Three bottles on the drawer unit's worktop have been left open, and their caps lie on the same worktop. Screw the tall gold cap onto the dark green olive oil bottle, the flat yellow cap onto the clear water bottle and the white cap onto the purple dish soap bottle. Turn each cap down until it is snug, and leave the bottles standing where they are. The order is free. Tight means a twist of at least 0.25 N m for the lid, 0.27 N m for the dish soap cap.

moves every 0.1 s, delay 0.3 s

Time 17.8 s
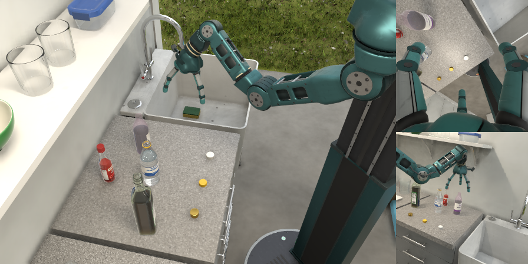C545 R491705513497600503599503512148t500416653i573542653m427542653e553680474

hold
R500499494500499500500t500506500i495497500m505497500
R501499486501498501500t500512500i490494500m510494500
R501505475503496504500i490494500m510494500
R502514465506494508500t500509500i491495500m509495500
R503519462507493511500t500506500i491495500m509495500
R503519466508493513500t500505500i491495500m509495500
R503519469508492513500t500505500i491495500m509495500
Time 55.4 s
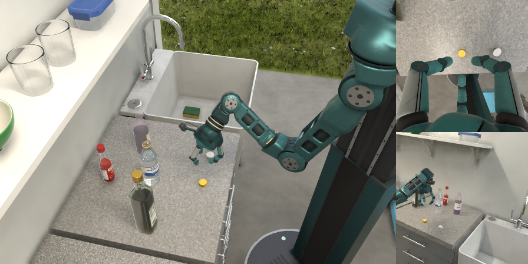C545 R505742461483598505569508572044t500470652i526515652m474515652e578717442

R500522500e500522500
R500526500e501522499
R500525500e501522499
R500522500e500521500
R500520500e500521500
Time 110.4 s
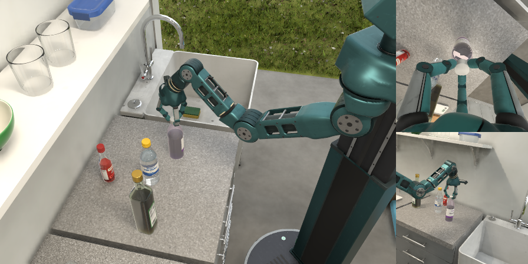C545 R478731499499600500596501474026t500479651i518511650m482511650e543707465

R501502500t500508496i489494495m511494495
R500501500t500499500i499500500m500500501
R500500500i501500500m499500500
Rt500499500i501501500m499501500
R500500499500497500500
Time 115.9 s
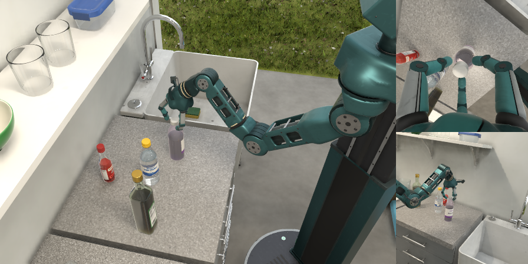C545 R479731498479597511596523484049t500469652i528516652m469518652e552719461

hold
hold
hold
hold
Rt500502500i499499501m503498500
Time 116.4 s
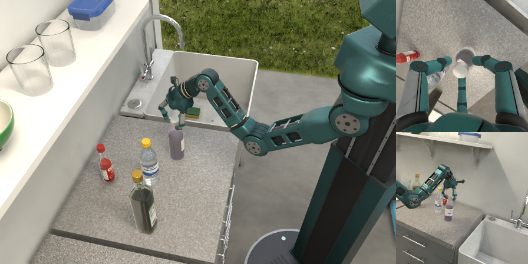C545 R479731498478597511596523484047t500468652i528516652m472516653e552719461

Rt500505500i497498501m505497500
Ri496498500
Rt500505500i495497500m505497500
Rt500505500i495497499m500500499
Ri495497500
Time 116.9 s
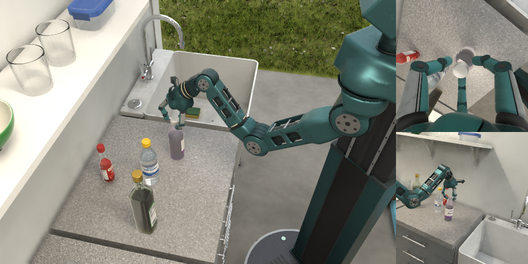C545 R479731498478597510596523484044t500470652i527516653m474515653e552719461

R500500500t500505500i496497500m499501500
Rt500505500i496498500
Rt500499500i496498500
Rt500498500i496497500
Ri496498500
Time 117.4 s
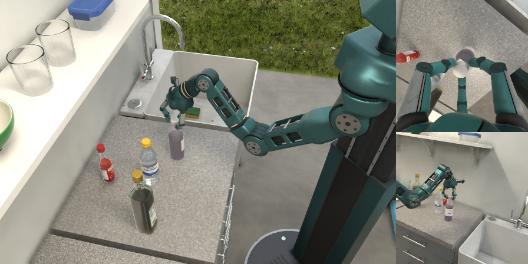C545 R479731498478597510596523484033t500477652i520512652m475514652e552719461

Ri495497500
Rt500503499i498499499m503498499
Rt500506498i494496496m508496497
R500500499
Rt500506498i492496496m509495497
R500498500t500507497i492495496m510495496
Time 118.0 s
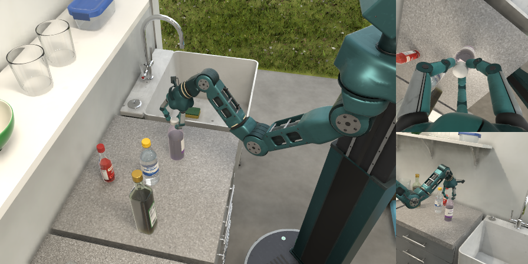C545 R479731498478597511596523484030t500476653i515509653m475514653e552719461

R500494500i491495496m510494496
R497490501t500507497
R486487502500500499500t500508497i490494495m512494495
R475487504t500509496i488493494m513493494
R468490505t500510496i487493493m515492494
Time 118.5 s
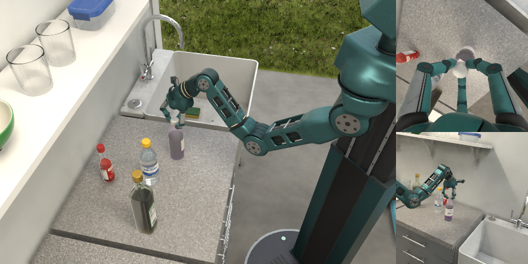C545 R479731498479597510596523484028t500478652i515509652m477514652e552719461

R467494506499500500500m515492494
R467497506m515492494
R467497506500500500500m515492493
R467498506
R467499506
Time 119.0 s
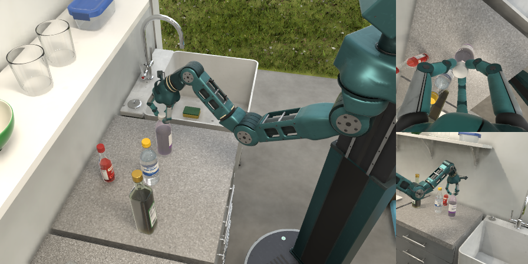C545 R465726501481598509596521484027t500479652i514508652m477513652e542708464

R470501505500500500500
R475503505
R485506503
R494508501
R499506500i488494493m515493493
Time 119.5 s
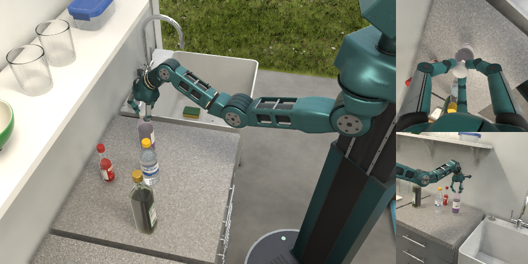C545 R448727504482598508597519484027t500479652i514508652m477513652e532688466

R500503500m515493493
R500502500i488494494m515493493
R500502500i488494494m515493493
Ri488494494m515493493
Ri488494494m515493493
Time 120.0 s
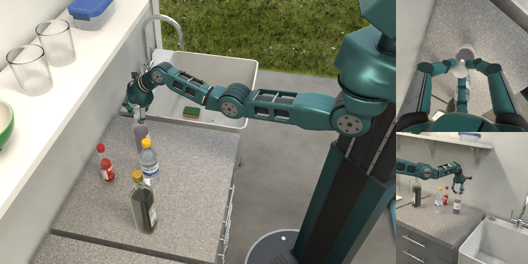C545 R444731504482598509597519484027t500479652i514508652m477513652e530681466

Ri488494494m515493493
Ri488494494m515493493
R501499500i488494494m515493493
R501494500i488494494m516493493
R503489499i488494494m516493493
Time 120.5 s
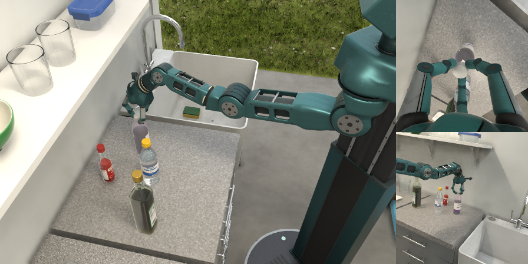C545 R443731504482598509597520484027t500479652i514508652m477513652e530681466

R512485497i488494494m516493493
R523487495i488494494m516493493
R530491494i488494494m516494493
R534495493i488494494m516494493
R534500493i488494494m516494493
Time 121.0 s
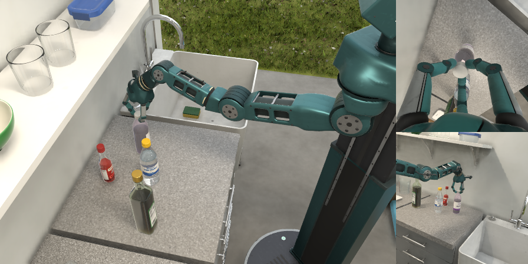C545 R445728504482598509597520484027t500479652i514508652m477513652e531686466

R529503493i488495494m516494493
R519507495i488495494m516494493
R509509498i488495494m516494493
R503508500i488495494m516494493
R501505500i488495494m516494493
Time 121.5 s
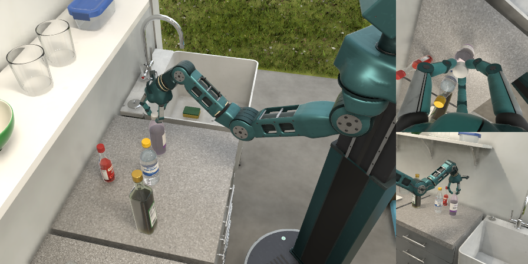C545 R462727501481598509597520484027t500479652i514508652m477513652e540705464

R501503500i488495494m516494493
R501502499i488495494m516494493
Ri488495494m516494493
Ri488495494m516494493
Ri488495494m516494493
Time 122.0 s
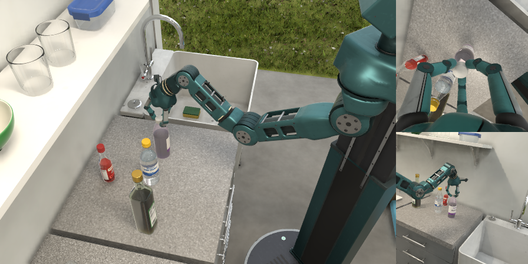C545 R464731500482598509597519484027t500479652i514508652m477513652e543708463

Ri488495494m516494493
R500501500t500509496i489496495m515495494
Rt500504499i495498498m507498498
Rt500499500i501500500m499500500
hold
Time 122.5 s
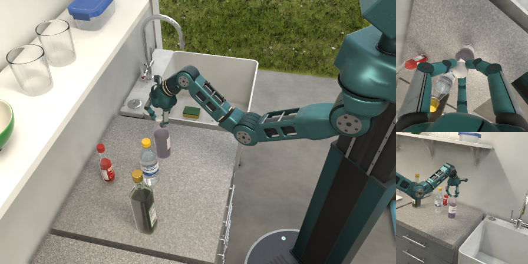C545 R464731500482598509597520484027t500479652i514508652m477513652e543709463

Rt500498500i501501500m499501500
Rt500498500i502501500m498501500
Rt500496500i503502500m497502500
Rt500494500i511506500m495503500
R500499500i512507500m497502500
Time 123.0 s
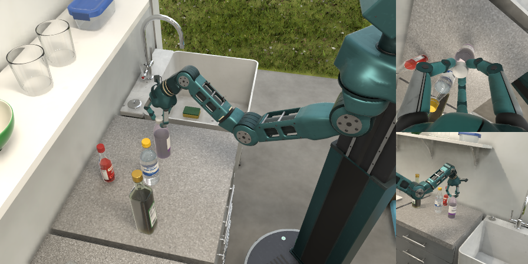C545 R464731500482598509597520484031t500476652i516509652m475514652e543709463

Ri508505500m499500500
Ri503502500m502499500
R500499500i499500500
R500498500m502499500
hold
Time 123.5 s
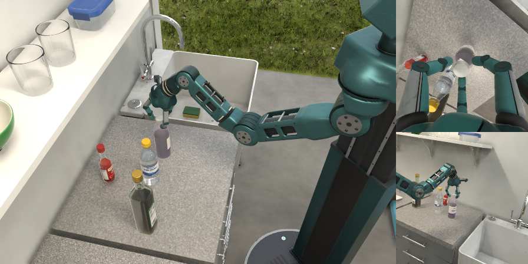C545 R464731500482598509597519484047t500470652i527516652m471517653e543709463

R500498500
R499498500497500493500
R497499501492500483500
R497498501493489484500
R499497501497471492500
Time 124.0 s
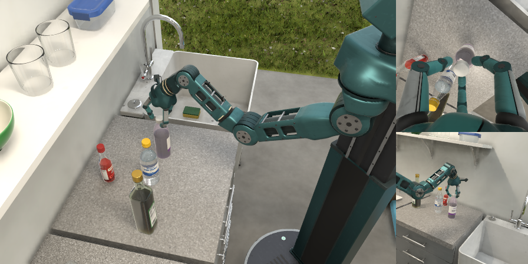C545 R464731500483598508597518484044t500470652i526515652m473515652e543708463

R501497501499470498500
R501497500500485501500
hold
hold
hold
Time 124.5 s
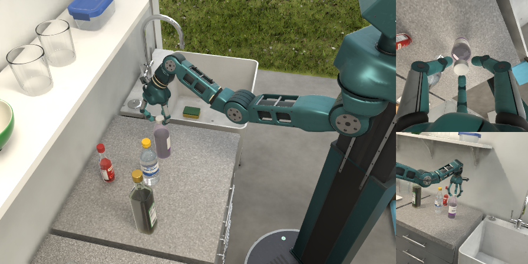C545 R464730500501600500599499516044t500470652i526515652m474515652e535690469

hold
hold
R500500501
hold
hold
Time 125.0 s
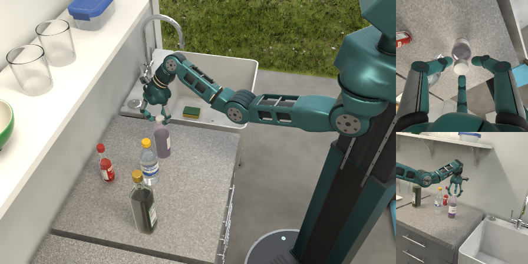C545 R464730500500600500599500516044t500470652i526515652m474515652e535691470

R500500499
R500500498t500505500i496498500m504497500
R500500497
Rt500505500i496498500m504497500
R500500499t500505500i496498500m504497500
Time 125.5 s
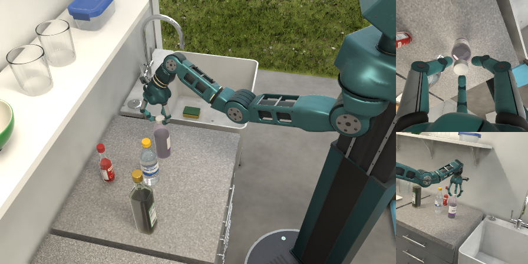C545 R464730500500600500599500516044t500470652i526515652m474515652e535690470

Rt500505500i496498500m504497500
Rt500505500i496498500m504497500
Rt500499500i496498500m501500500
R500500500t500505498i494497498m507496497
Rt500515493i482490491m519489490
